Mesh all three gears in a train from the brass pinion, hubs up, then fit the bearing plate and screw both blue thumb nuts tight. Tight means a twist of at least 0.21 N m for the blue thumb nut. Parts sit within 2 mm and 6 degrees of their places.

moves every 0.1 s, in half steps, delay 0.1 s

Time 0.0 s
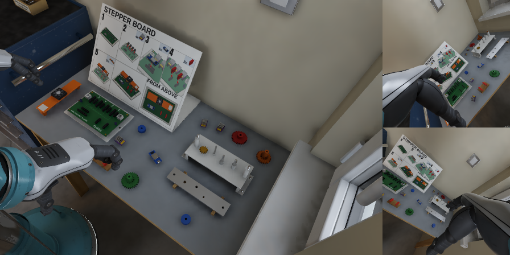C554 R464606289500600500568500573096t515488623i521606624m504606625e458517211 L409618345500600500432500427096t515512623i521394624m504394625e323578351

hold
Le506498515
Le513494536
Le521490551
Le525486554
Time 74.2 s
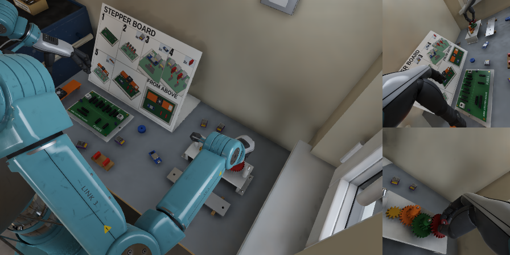C554 R546675341505600503576495564011t514533624i522557625m505559625e483623266 L413655402500600500405500467096t515512623i521394624m504394625e322631392

R500502498500498500500
R500504498498496500500t503514496m500494497
R500502498498496500500
R500502498500496500500
hold
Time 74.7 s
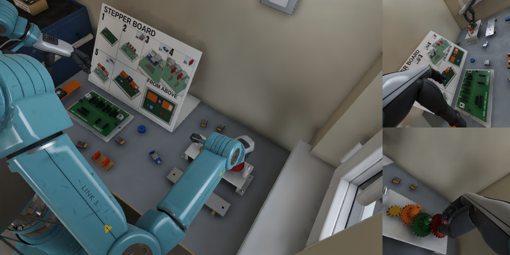C554 R546675341505600502575495566010t515533624i522557625m504559625e483622265 L413655401500600500405500467096t515512623i521394624m504394625e322631392

R500502498500498500500
hold
hold
hold
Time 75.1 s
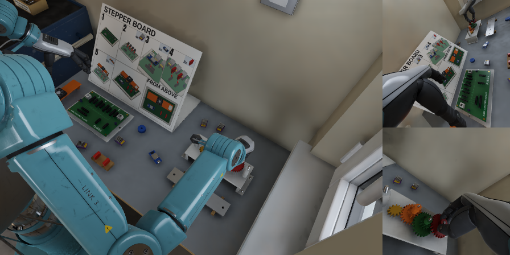C554 R546675341505600502574495567010t515533624i522557625m504559625e484622265 L413655401500600500405500467096t515512623i521394624m504394625e322631392

hold
R500504500
hold
R500504500
R500504500t501509498i499491497m500496499
R500504500
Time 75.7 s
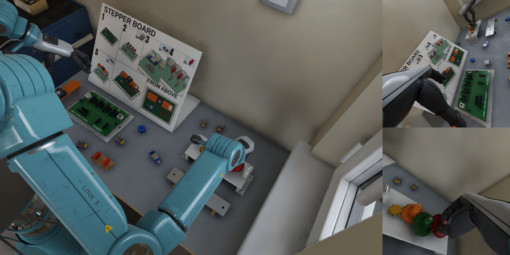C554 R546676341505600502574495567011t515532624i521557625m504559625e484622266 L413655401500600500405500467096t515512623i521394624m504394625e322631392

R500504498
R500504498t502511497i499491496
Rt502513497i499490496m500496498
R500506500t502514496i499489496m501495498
Rt502515495i499488495m501495497
R500500500
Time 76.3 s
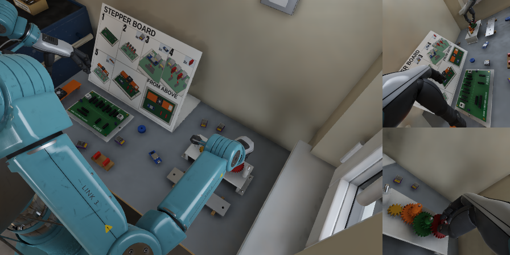C554 R546676341505600502574495567010t515532625i522557625m504559625e484622266 L413655401500600500405500467096t515512623i521394624m504394625e322631392

hold
hold
hold
hold
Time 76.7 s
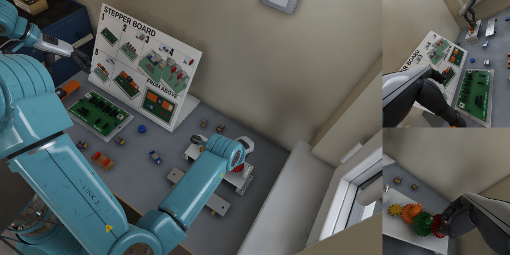C554 R546676341505600502574495567012t514531624i522557625m504559625e484622266 L413655401500600500405500467096t515512623i521394624m504394625e322631392

hold
Rt502512497i499491497m500496499
Rt501504499i499497499m500498500
Rt500499500i500501500m500501500
Rt500499500i500501500
Rt500498500i500501500m500502500
Rt500498500i500502500m500502500
Rt500495500i500506500m500505500
Rt501489500i500514500m500511500
Rt501487499i499513500m500511500
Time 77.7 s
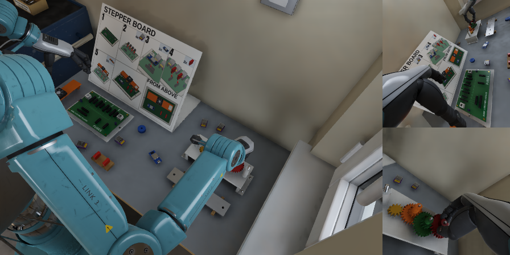C554 R546676341505600502574495567025t514525625i522565625m504566625e484622266 L413655401500600500405500467096t515512623i521394624m504394625e322631392

hold
Rt500497500
Rt500502500
Rm500501500
R500494500t500502500
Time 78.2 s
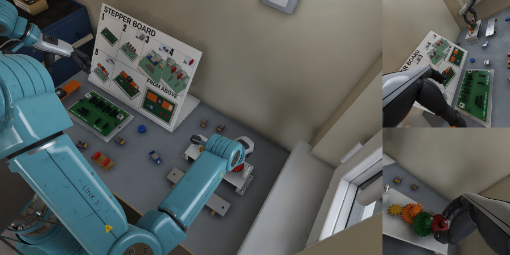C554 R546676341505600502574495567040t515518624i521574625m504573625e483622266 L413655401500600500405500467096t515512623i521394624m504394625e322631392

R500486500500500502500i500501500m500502500
R500478498497500504500
R500472498497500506500t500498500i500502500m500502500
R500468500497502506500
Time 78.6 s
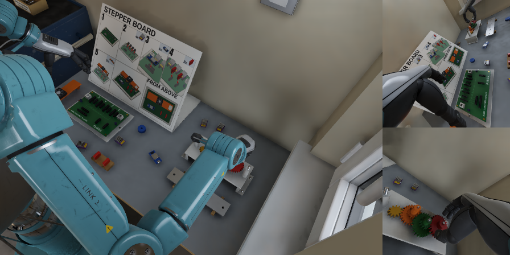C554 R546673341503600501574497567041t515519624i521574625m504575625e485620265 L413655401500600500405500467096t515512623i521394624m504394625e322631392

R500468502497504506500t500497500i500503500m500502500
R498472498498510502500i500502500
R495476495500514500500
R495482495500512500500m500501500
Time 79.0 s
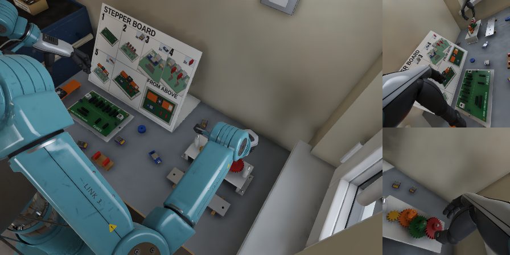C554 R546667341501600500577500563046t515517624i521577625m504577625e486619265 L413655401500600500405500467096t515512623i521394624m504394625e322631392

R497488495500508500500
R498494498
R500498500500502500500
R500500500
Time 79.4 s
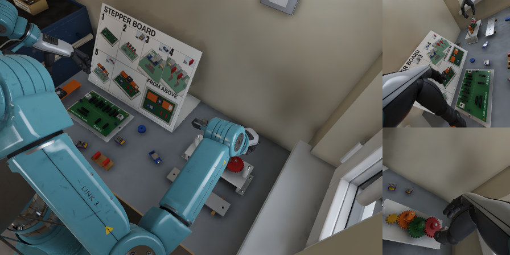C554 R545664340501600500581499559046t515516624i521577625m504578625e485620265 L413655401500600500405500467096t515512623i521394624m504394625e322631392

hold
Rt500499500i500501500
R498500500500506500500
R494498497500514500500i500501500m500501500
R491498495500520500500i500501500
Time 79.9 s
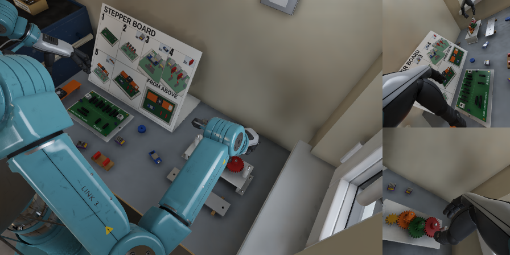C554 R545664340501600500583499556047t515516624i521578625m504578625e485621265 L413655401500600500405500467096t515512623i521394624m504394625e322631392

R489498492500526500500t500498500i500502500m500502500
R487500492500532502500i500501500m500501500
R487498492500534502500i500502500m500502500
R487498492500536500500i500501500m500501500
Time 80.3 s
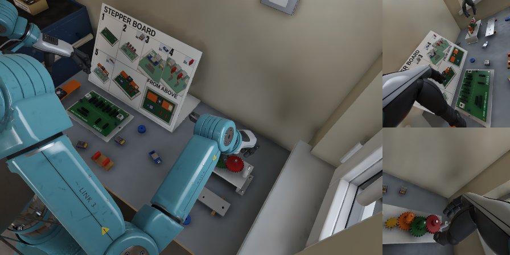C554 R543664339500600500591500541050t515514624i521579625m504579625e482624266 L413655401500600500405500467096t515512623i521394624m504394625e322631392

R485498494500536500500t500498500i500502500m500501500
R485498494500536500500i500501500
R487496492498534500500i500501500m500501500e495514518
R487498492498534500500i500501500
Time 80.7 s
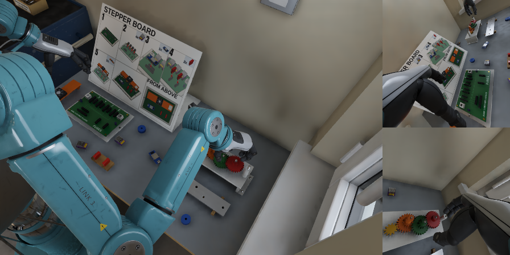C554 R539663337500600501599500513053t515513624i521581625m504581625e479630271 L413655401500600500405500467096t515512623i521394624m504394625e322631392

R487498492500534500500t500498500i500502500m500502500
R487500494500536502500
R487500494500536502500m500502500
R489502492500536500500i500501500
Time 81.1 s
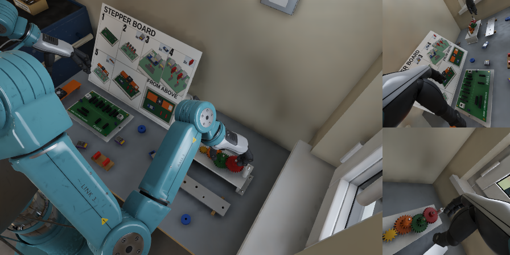C554 R536663335500600500599500487056t515511624i521583625m504582625e477634277 L413655401500600500405500467096t515512623i521394624m504394625e322631392

R487502490498534500500t501498500i500501500m500502500
R487502490498534502500i500501500m500501500
R487500492500536502500i500502500m500501500e500512526
R487502494500536500500m500501500
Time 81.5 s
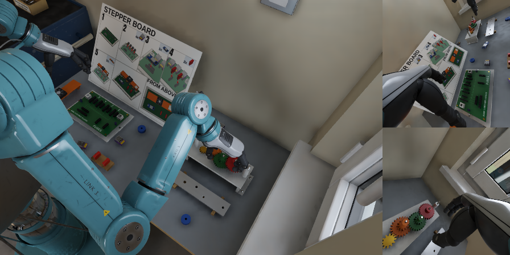C554 R534663333500600500592500462059t515510624i521584625m504584625e476637282 L413655401500600500405500467096t515512623i521394624m504394625e322631392

R489502492500534500500t500499500m500502500
R491500493500534500500i500501500e451544576
R489502492498536500500t500498500i500501500e424556608
R485506494498536502500e430540607
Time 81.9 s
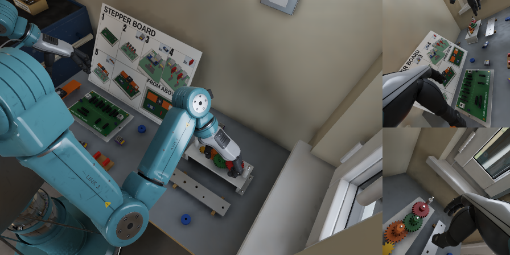C554 R532663332500600501579501439062t515509624i521585625m504586625e468644297 L413655401500600500405500467096t515512623i521394624m504394625e322631392

R487506494498534500500i500501500m500501500e449520588
R489508492498534500500i500501500e461512577
R487508492498536500500t500499500i500502500m500501500e468506570
R487508492498536500500i500501500m500501500e475500563
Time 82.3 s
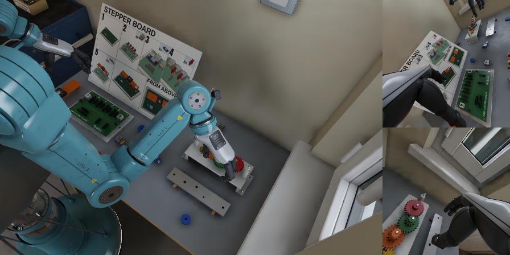C554 R529665330499600500561501421064t515507624i521586625m504586625e459648314 L413655401500600500405500467096t515512623i521394624m504394625e322631392

R489506492498534500500t500498500i500501500m500501500e480496558
R491508493498534500500m500501500e486492553
R489510494500536500500i500501500m500501500e489490549
R489510494500536500500i500501500m500501500e491490547
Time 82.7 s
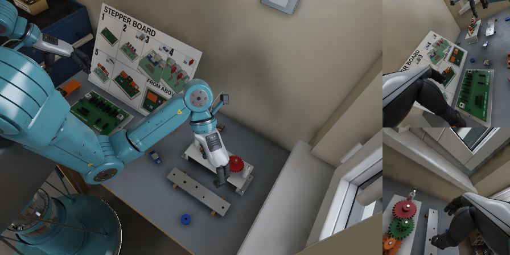C554 R527666329499600500542500409066t515506624i521587625m504587625e456647323 L413655401500600500405500467096t515512623i521394624m504394625e322631392

R489510494498534500500t500499500i500502500m500502500e493488546
R489508494498534500500e496486542
R491510493500536500500t500499500e500486540
R491514493500536500500t500499500
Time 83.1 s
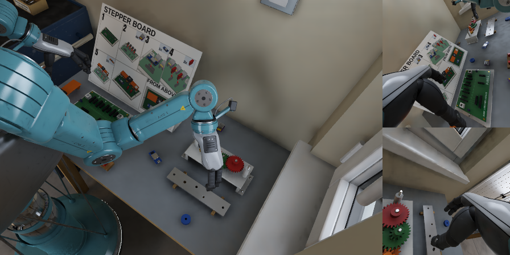C554 R524668327500600500513500401069t515505624i521589625m504589625e454643334 L413655401500600500405500467096t515512623i521394624m504394625e322631392

R491516495500534500500t500499500i500501500m500501500e503486533
R491518495498534500500t500499500
R493522495498536500500e508484527
R493526493500536500500
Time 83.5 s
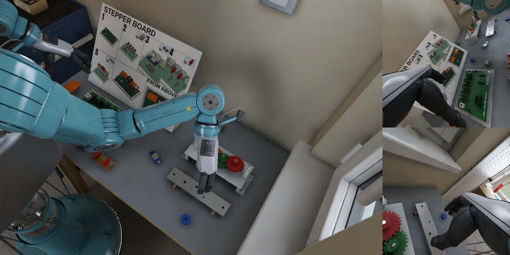C554 R522672326499600500487500401071t515504624i521590625m504590625e456640340 L413655401500600500405500467096t515512623i521394624m504394625e322631392

R493526495500534500500t500499500
R493526495500534500500e513488520
R493528495500534500500
R494526497500532500500
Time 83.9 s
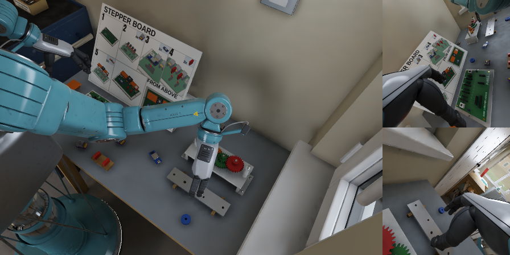C554 R520678325499600500462500408071t515504624i521590625m504590625e458638344 L413655401500600500405500467096t515512623i521394624m504394625e322631392

R495522495500528500500t500499500i500501500m500501500e514486514
R497518495500520500500
R496512497500512500500e508488515
R498508500500506500500
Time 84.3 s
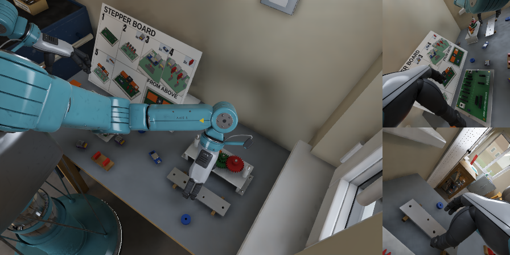C554 R519682324499600500446500416073t515503624i521591625m504591625e461635347 L413655401500600500405500467096t515512623i521394624m504394625e322631392

hold
hold
hold
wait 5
R500506500t500501500i500499500m500499500
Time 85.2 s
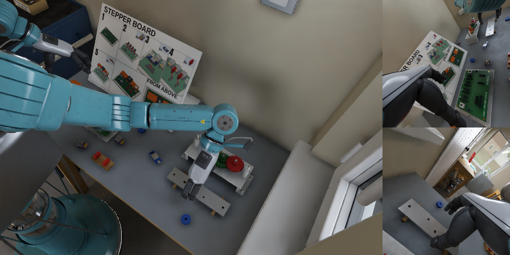C554 R519683324500600500444500417073t515503624i521591625m504591625e461635348 L413655401500600500405500467096t515512623i521394624m504394625e322631392

R500514500t500502500i500498500m500498500e501494508
R500524500t500506500i500497500e504488517
R500530502t500503500m500498500e503486519
R502530500t500504500i500498500e506488515
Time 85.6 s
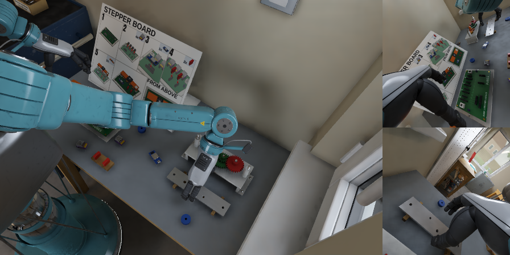C554 R519687324499600500445500417067t515507624i521588625m504589625e461633350 L413655401500600500405500467096t515512623i521394624m504394625e322631392

R502530500t500508500i500494500m500496500e508490511
R500528500t500502500i500499500m500499500
R500522500t500498500i500499500m500498500
R500516498i500501500
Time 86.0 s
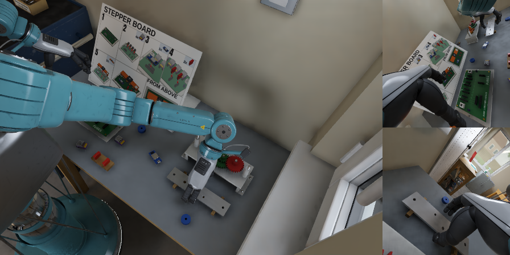C554 R520693324499600500445500417061t515510624i521585625m504587625e462632351 L413655401500600500405500467096t515512623i521394624m504394625e322631392

R500510498
R500506500
R500504500
hold
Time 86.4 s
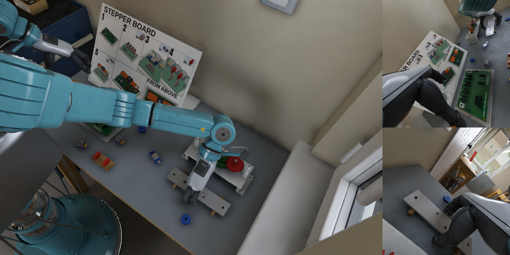C554 R520695324499600500445500417063t515508624i521585625m504586625e463633350 L413655401500600500405500467096t515512623i521394624m504394625e322631392

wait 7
Rt500505500i500495500m500495500
R500502500t500507500i500496500m500498500
Rt500503500i500498500
Rt500505500i500495500m500495500
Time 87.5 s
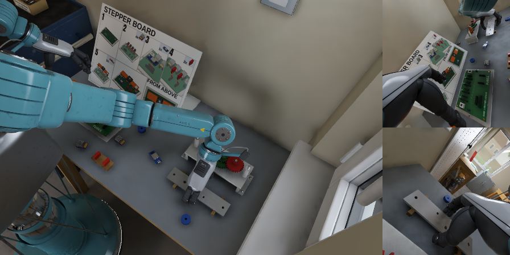C554 R520695324499600500445500417055t515512624i521582625m504583625e463633350 L413655401500600500405500467096t515512623i521394624m504394625e322631392

Rt500504500m500495500
Rt500504500i500495500m500495500
Rt500504500i500495500m500495500
Rt500504500i500495500m500495500
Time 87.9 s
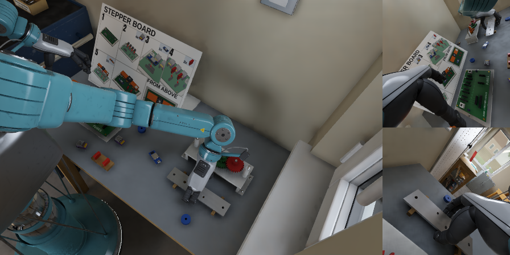C554 R520695324499600500445500417046t515516624i521577625m504578625e463633350 L413655401500600500405500467096t515512623i521394624m504394625e322631392

Ri500495500m500495500
Rt500498500i500499500m500495500
Rt500505499i500496499m500499499
Rt501517497i499490498m500496499
Rt502528493i499484496m500494498
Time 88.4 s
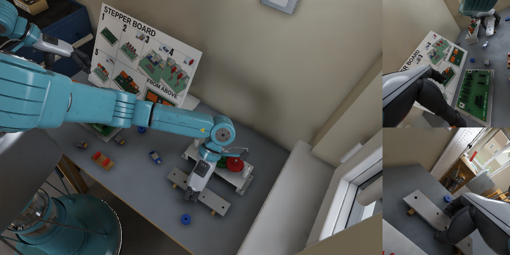C554 R520695324500600500444500417041t515517624i521573625m504573625e463633350 L413655401500600500405500467096t515512623i521394624m504394625e322631392

Rt502529492i499482495m500492497
Rt502529492i500480495m500490497
Rt502521494i500484496m500491498
Rt501510498i500491498m500493500
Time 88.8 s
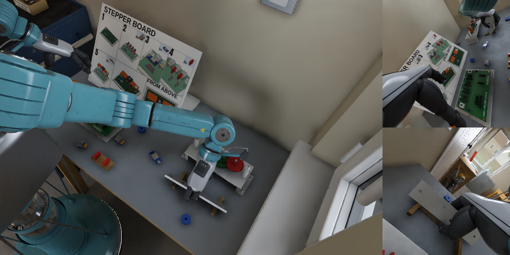C554 R520695324499600500445500417005t517542619i521558622m504565622e463633350 L413655401500600500405500467096t515512623i521394624m504394625e322631392

Ri499489497m500494500
Rt501511496i499487496m500494499
Rt501513495i499486496m500494499
Rt502515494i499486495m500494499
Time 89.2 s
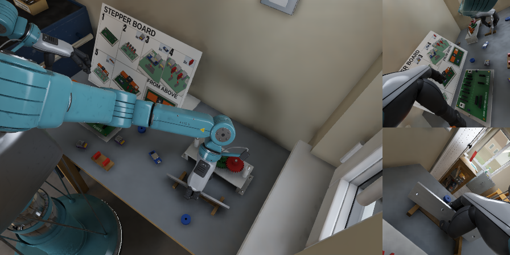C554 R520695324500600500444500417002t516541620i521557623m504560623e463633350 L413655401500600500405500467096t515512623i521394624m504394625e322631392

Rt502516493
Rt502518492i500485494m500494498
Rt502517493
Rt502516494i500487495m501495499
R500500500t502515494
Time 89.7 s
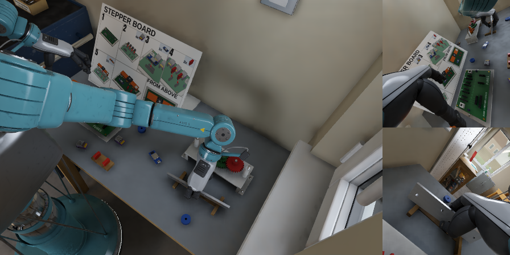C554 R520695324500600500444500417001t516541621i521556624m504558624e463633350 L413655401500600500405500467096t515512623i521394624m504394625e322631392

R502498502500502500500i499488496
R504496503502504498500t502514494m500496498
R505496505502506498500i500489495
R505496507505506497500t502515494i499487495m500495498
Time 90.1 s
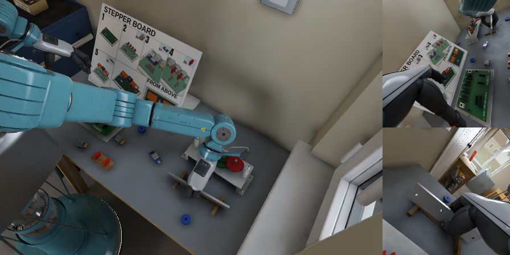C554 R520694324500600501443501418001t516541622i521556625m505558624e463632351 L413655401500600500405500467096t515512623i521394624m504394625e322631392

R506498511505506497500
R506500511505506497500
R507500509505508497500
R505498509505508497500
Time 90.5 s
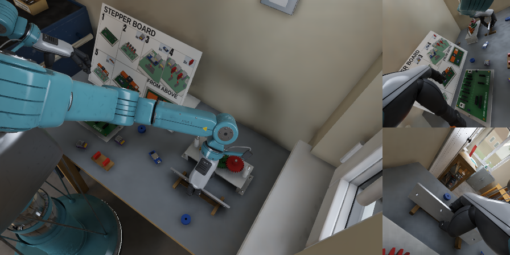C554 R521694326503600504439505421001t516540622i520556625m504557624e465631352 L413655401500600500405500467096t515512623i521394624m504394625e322631392

R503498507504506499500
R501500504504504499500
R502500502
hold
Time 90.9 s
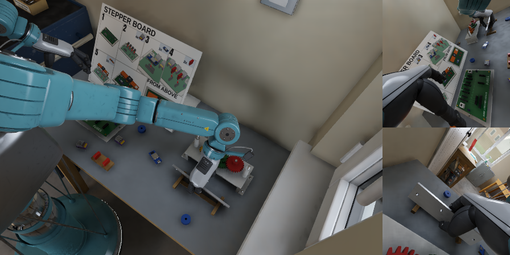C554 R522694328504600507436508424001t516540622i520556625m504557624e465630352 L413655401500600500405500467096t515512623i521394624m504394625e322631392

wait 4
Rm500496499
hold
hold
R500498502498500502500
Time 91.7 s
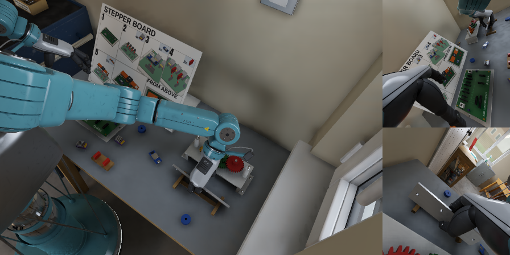C554 R522694328504600507436508424001t516540622i520556625m504557625e465630352 L413655401500600500405500467096t515512623i521394624m504394625e322631392

R500498502495500503500
R502498502491498507500
R502498500489498508500
R502500502487498508500
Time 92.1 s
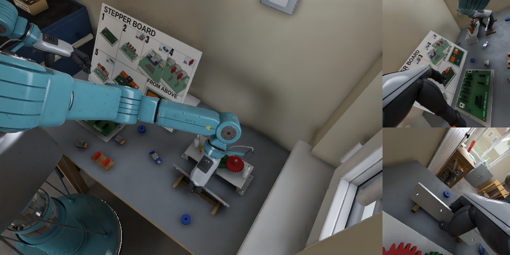C554 R522694328501600502437502423001t516540622i520556625m504557625e468630351 L413655401500600500405500467096t515512623i521394624m504394625e322631392

R502500502486496510500
R500500502486496510500
R500500502486496510500
R502500500487498508500
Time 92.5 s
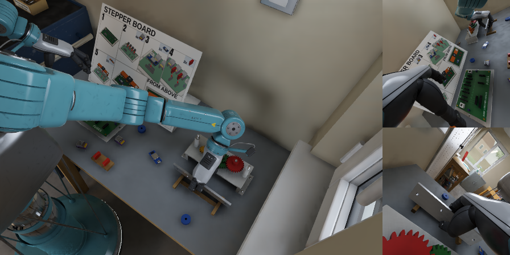C554 R522694328494600492439490422001t516540622i520556625m504557625e471629350 L413655401500600500405500467096t515512623i521394624m504394625e322631392

R500498500489498506500
R500498500491498505500
R500500500495498503500
hold
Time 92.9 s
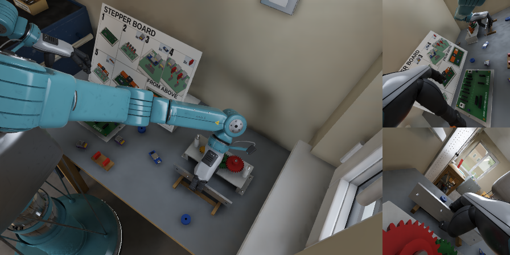C554 R522694328490598484441481422001t516540622i520555625m504557625e474628349 L413655401500600500405500467096t515512623i521394624m504394625e322631392

R500500500500500502500
hold
hold
hold
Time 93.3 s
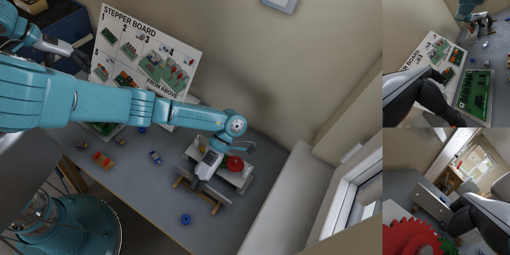C554 R522694328488598484441480422001t516540622i520555625m504557625e475628349 L413655401500600500405500467096t515512623i521394624m504394625e322631392

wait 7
R500500500
hold
R500502498
hold
hold
hold
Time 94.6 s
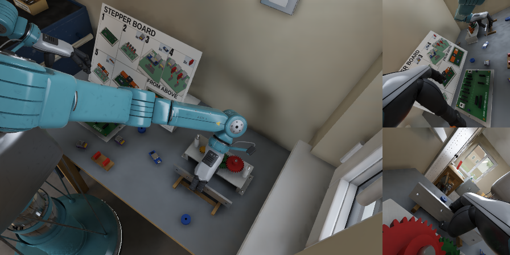C554 R522695327488598484441480422001t516540622i520555625m504557625e475628348 L413655401500600500405500467096t515512623i521394624m504394625e322631392

R500500502
hold
hold
R500502500
hold
hold
Rm500497499
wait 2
R500502500t501511496i500491496m500498499
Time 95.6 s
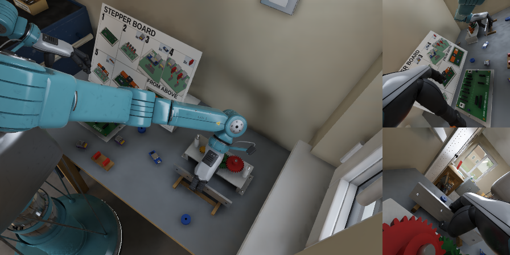C554 R522695328489598484441480422001t516540622i520556625m504557625e475628348 L413655401500600500405500467096t515512623i521394624m504394625e322631392

Rt500503499i500497499m500499500
Rt500499500i500501500m500501500
Rt500499500i500501500m500502500
Rt500498500i500502500m500502500
Rt500498500i500502500m500503500
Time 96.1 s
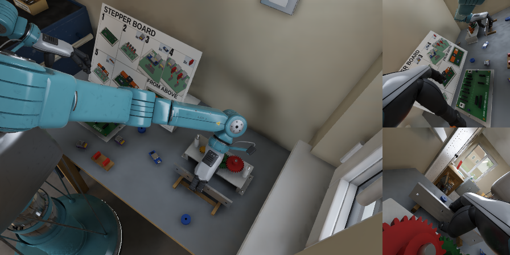C554 R522695328488598484441480422005t516538622i520558625m504559625e475628348 L413655401500600500405500467096t515512623i521394624m504394625e322631392

Rt500497500i500503500m500503500
hold
Rt500497501i500503500m500502500
Rt499496501i501503500
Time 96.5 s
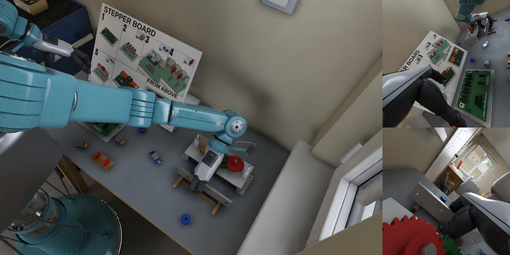C554 R522695328488598484441480422011t516535622i520561625m504562625e475628348 L413655401500600500405500467096t515512623i521394624m504394625e322631392

Rt499496501
R498498498t500497501
R498496498t500498501
R498492498
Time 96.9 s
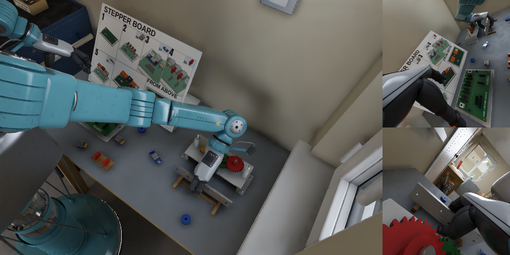C554 R522694327489598484441481422017t515531624i521563625m504563625e474629348 L413655401500600500405500467096t515512623i521394624m504394625e322631392

R498490498502500498500e492494515
R500488500
R500488500505498497500
R500488500505498497500
